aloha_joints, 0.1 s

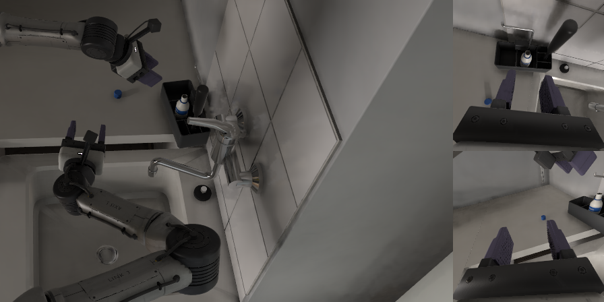R joints 85 19 -114 117 -27 -60 -68, 493 92 149, 73 69 -3, 69 -73 0, 56. L joints 79 33 -73 87 62 -56 25, 699 112 205, 63 -39 -67, -52 -85 0, 40. Torso joints 383. Base. Camera -37 -562 1239, 54 30 -78, 68 -70 20
[1.382, 0.572, -1.276, 1.516, 1.080, -0.973, 0.431, 0.43, 1.480, 0.332, -1.988, 2.041, -0.468, -1.048, -1.180, 0.60, 0.383, 0.000, 0.000, 0.000]

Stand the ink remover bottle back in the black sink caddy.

done
